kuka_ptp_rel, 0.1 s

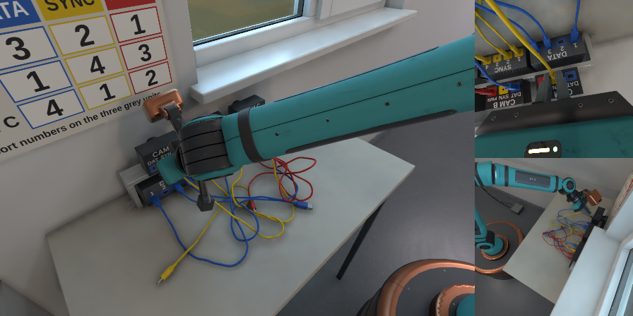R joints -59 12 102 -50 38 73, 571 640 117, 69 23 -69, -31 95 0, 11. Camera 131 655 506, 70 -26 -66, -37 -93 -3

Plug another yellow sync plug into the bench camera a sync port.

PTP_REL {A1 0.02, A2 0.09, A3 -0.14, A4 0.04, A5 0.02, A6 -0.07}
GRIP(0.0)
